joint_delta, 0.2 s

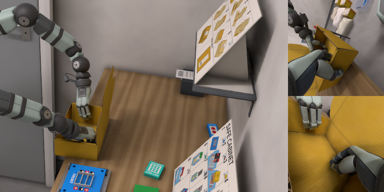R joints 109 7 35 73 3 -4 -32, 638 10 795, 3 25 -97, 87 48 15, 0, tips 12 34 103, 18 41 105, 4 39 103, -10 40 101. L joints 122 3 -11 78 -44 -22 -77, 597 165 815, 31 12 -94, -5 99 11, 20, tips 12 -26 103, 17 -59 105, 3 -58 105, -11 -55 102. Torso joints 614. Base. Camera 906 -1167 1812, -5 84 -54, 99 13 10

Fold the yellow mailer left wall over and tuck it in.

R490500498496499497500500t500502499i500499499m500501502r499503501 L486530512484481493504483t504475490i500519494m501509497r500502499 B500500500
